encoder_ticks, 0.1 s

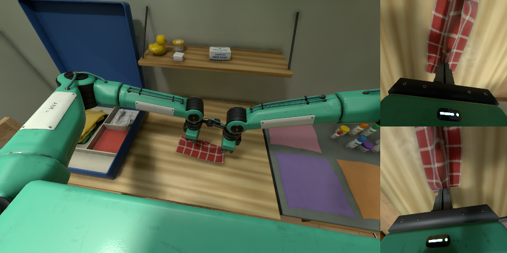R joints 94 30 -117 116 81 -65 4, 468 -94 74, 0 3 -100, 99 -11 0, 2. L joints 82 26 -103 108 78 -76 -12, 494 46 75, 0 -3 -100, -99 11 0, 2. Torso joints 643. Base. Head 9 52. Camera 130 11 647, 61 9 -79, 15 -99 0
3112,2391,719,3368,2969,1313,2089,2,2986,2345,881,3280,2938,1189,1911,2,643,0,0,2048,2147,2634

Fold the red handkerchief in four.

3146,2404,743,3375,3013,1295,2056,0,3019,2359,901,3296,2978,1174,1913,0,643,0,0,2048,2145,2634
